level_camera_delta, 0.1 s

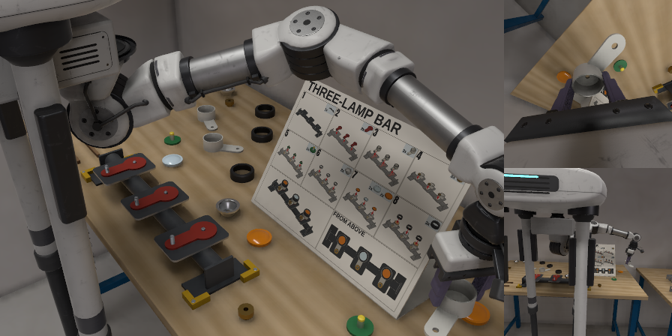R 288 566 545, -3 98 19, -99 0 -16, 51. Base. Camera 711, 0 54 84, 100 1 0

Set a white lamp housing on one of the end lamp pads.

R500499500500500500490 B492530500
